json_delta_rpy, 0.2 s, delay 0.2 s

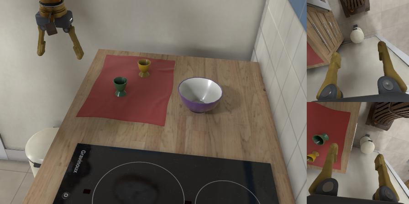R 340 -358 162, 0 1 -100, 0 100 1, 100. L 428 -41 256, 0 1 -100, 0 100 1, 100. Camera -428 -702 640, 77 7 -63, 11 -99 3

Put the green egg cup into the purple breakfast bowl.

{"right": {"position": {"x": 0.6, "y": 0.2, "z": 0.4}}}
